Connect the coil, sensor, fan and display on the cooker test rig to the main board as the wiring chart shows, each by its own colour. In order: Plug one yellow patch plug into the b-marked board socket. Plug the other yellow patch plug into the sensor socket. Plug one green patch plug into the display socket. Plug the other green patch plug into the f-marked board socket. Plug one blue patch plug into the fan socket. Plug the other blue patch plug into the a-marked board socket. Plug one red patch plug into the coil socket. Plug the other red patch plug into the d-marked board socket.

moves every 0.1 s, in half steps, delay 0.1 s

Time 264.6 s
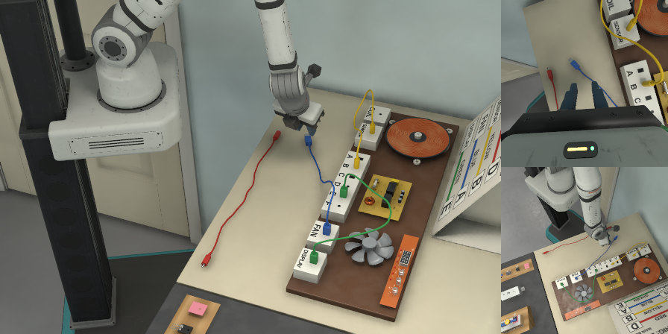C542 R525824651516591539590503456027e490683634

R510520567492438497500
R510524565492442497500
R509528559492450497500
R505528540494466499500
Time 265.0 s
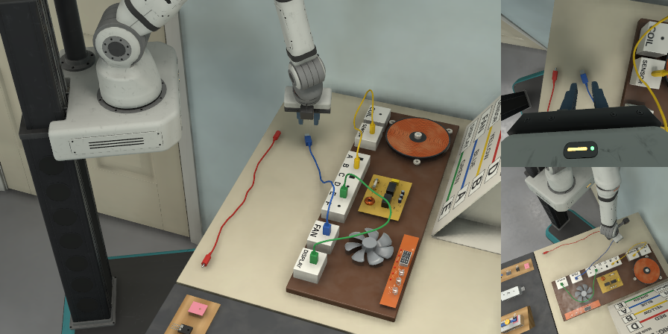C542 R527830664502593537600499496027e496688645

R504524518496480500500
R500514504
hold
R498500500500500500500
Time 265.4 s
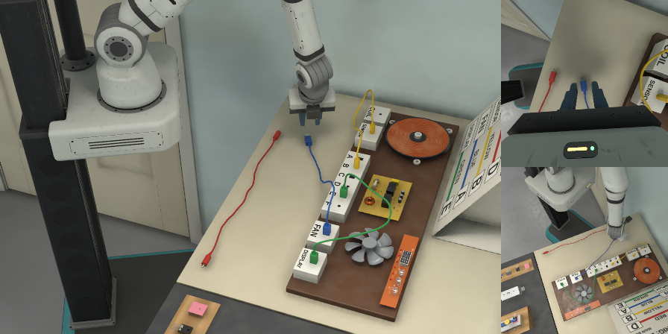C542 R528833667499594535600499505027e499691647

hold
R500500500
R500500500502500502500
R500506500508498503500
R500514496518496504500
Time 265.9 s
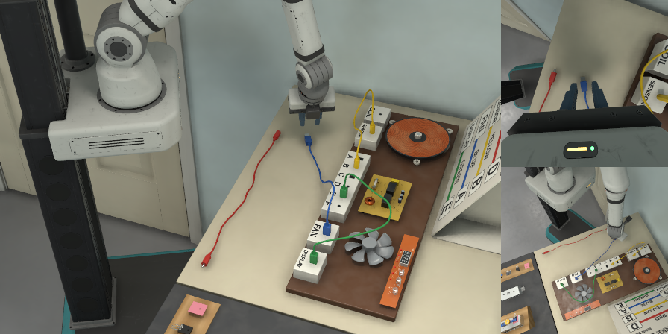C542 R527833667498593536600500506027e500692646

R498520496531494505500
R498522496541494506500
R498524496545494504500
R498526496542496502500
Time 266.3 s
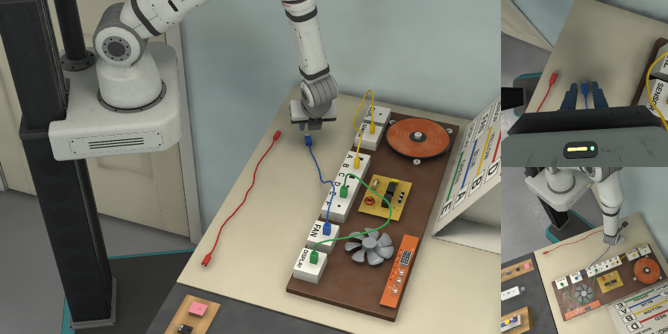C542 R527837666492582556599502510027e506703636

R498534498530498499500
R498540500514500499500
R500534500504500500500
R500522500
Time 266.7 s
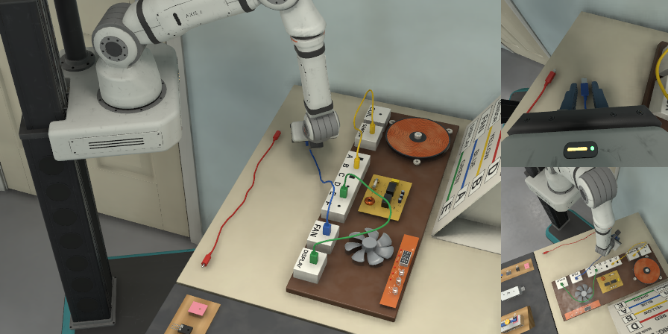C542 R527845665492571570599500512027e511714630

R502510500
R500504500500500500473
hold
hold
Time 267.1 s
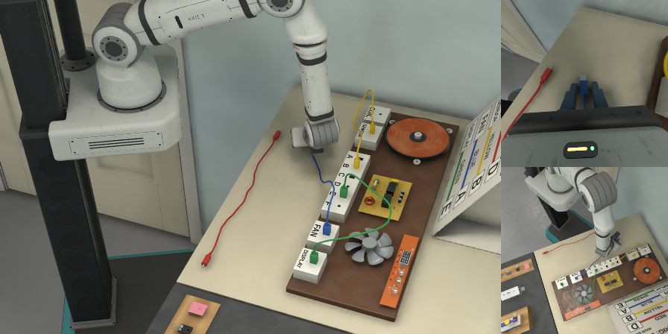C542 R527847665491571570599500512020e511716629

hold
hold
R498492500
R500484500
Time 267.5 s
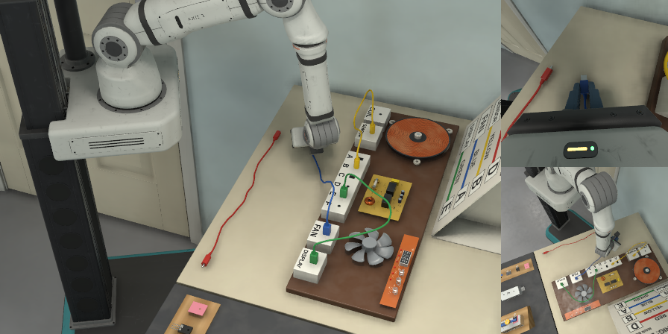C542 R527846665491571570599500512015e511715629

R500472498
R501462494
R505454490
R505452488
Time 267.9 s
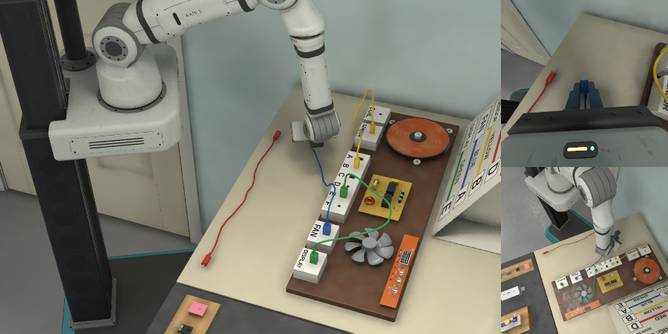C542 R527839664492571570599500512015e508709629

R505458488
R503468490
R501482494
hold
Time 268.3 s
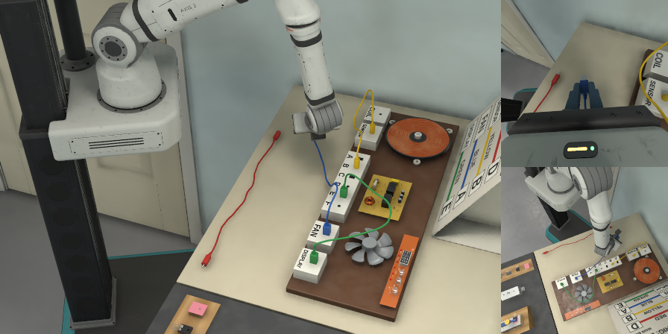C542 R528832662492571570599500512015e505703629

hold
hold
R500492498494500497500
R501488494487500493500
R502490482477508488500
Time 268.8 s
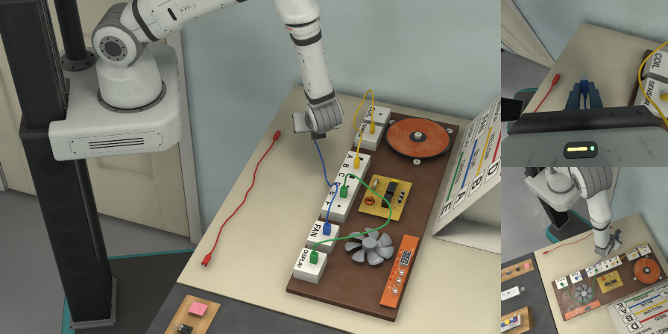C542 R528832662493573568599499512015e504700630

R503500470468516483500
R503502462458524480500
R500502460452528480500
R499496462446526485500
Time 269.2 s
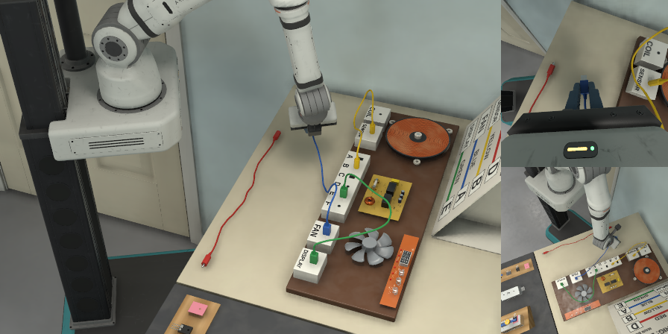C542 R529831656510587548599489501015e497690634

R501492466445520489500
R508488471443516495500
R516488475442514499500
R524488478440514503500
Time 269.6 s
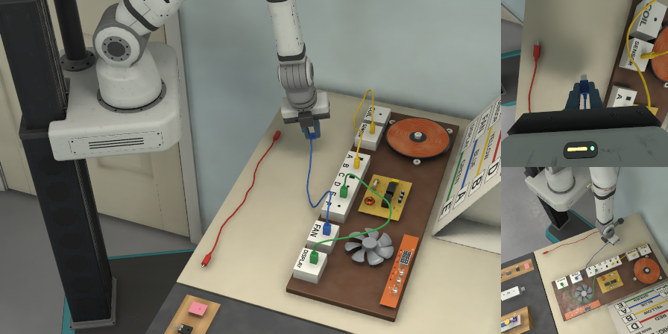C542 R529830649520598510598481493015e493683647

R530490479440516505500
R534490481445522513500
R537490483449526518500
R541492482456532526500
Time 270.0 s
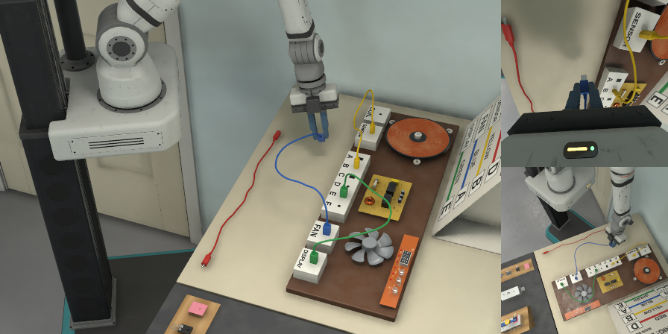C542 R535827645511594469598484487015e496688660

R547494482459536532500
R552494479459534532500
R556496477456526528500
R558498477465514517500
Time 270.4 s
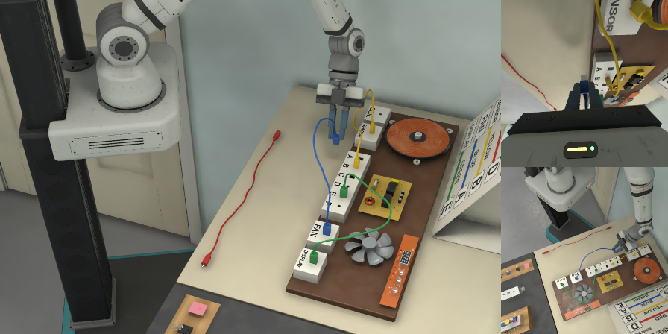C542 R545826641481580443594498467015e507705665

R560502475481506508500
R550502478
R535504485
R518502494
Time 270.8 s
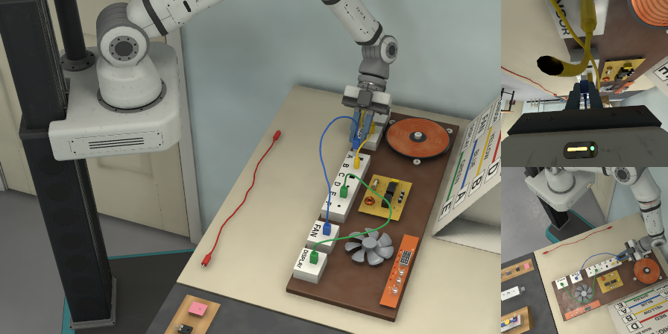C542 R556827636473571435593500462015e512715664

R506500497
hold
hold
R500500500
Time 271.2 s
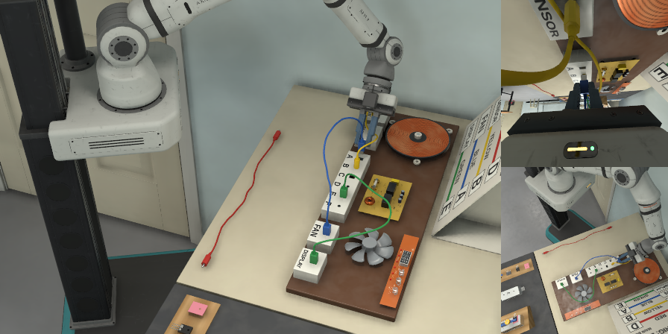C542 R558827636474571435593500463015e513715664

hold
hold
R498504500
R498508500
R498514500
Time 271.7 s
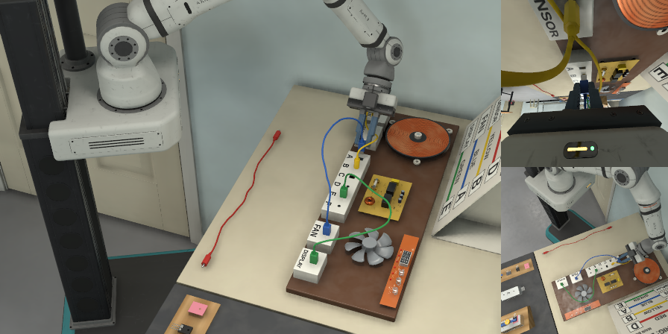C542 R557827636474571435593500463015e513716664

R498516500
R500516500
R500512500
R500510500
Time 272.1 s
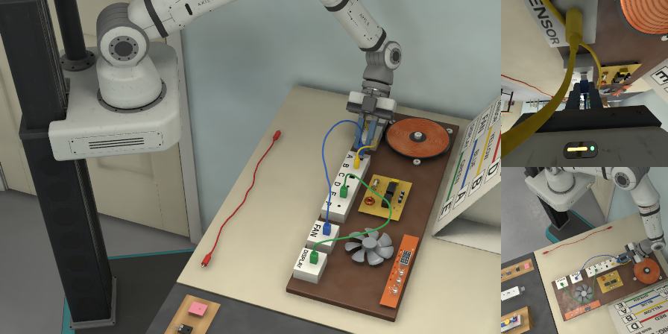C542 R557831636474571435593500463015e514718664

R498508500
R500508500
R500506500
hold
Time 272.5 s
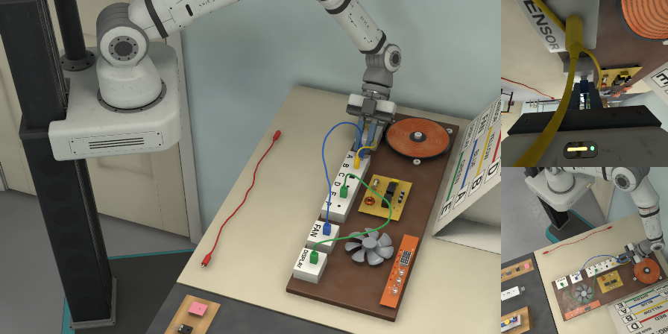C542 R557832636474571435593500463015e514719665

hold
R500510500
R500518500
R500522500
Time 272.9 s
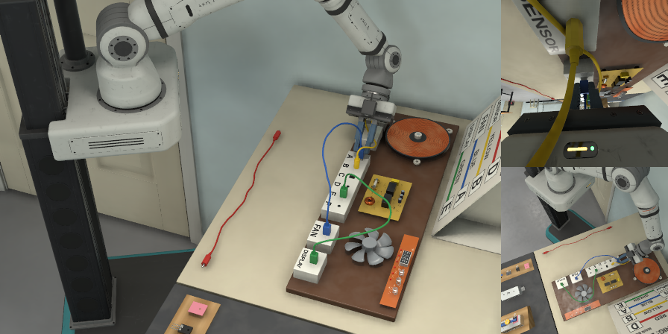C542 R557833636474571434593499463015e515720665

R500522500
hold
hold
R500506500
R500502500
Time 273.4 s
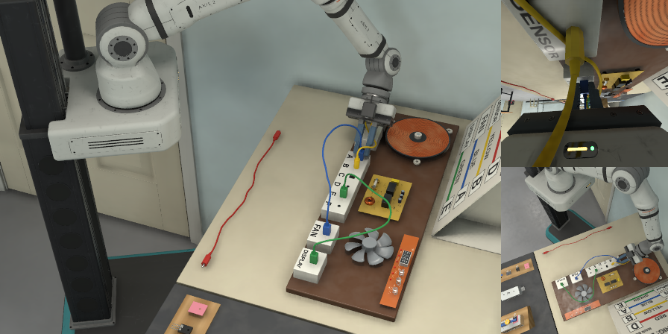C542 R557834636474570434593499463015e515722665

R500500498
hold
hold
hold
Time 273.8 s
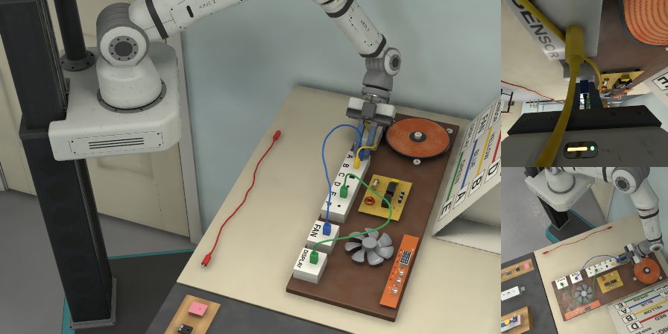C542 R557834636474571435593500463015e515721665

R500498500
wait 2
R500506500
R500512500
R500514500
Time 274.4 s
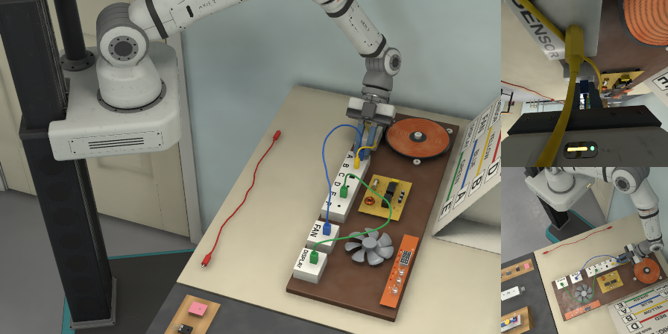C542 R557834636474571434593499463015e515721665

hold
R500510498
R500506498504500500515
R500506498504500500512
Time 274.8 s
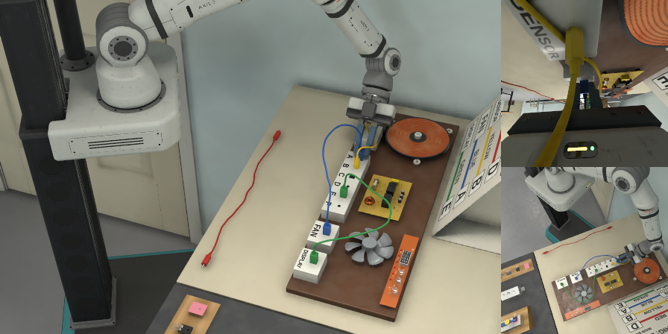C542 R557835636474571434593500463017e515722665

hold
hold
R500494502
R501478506
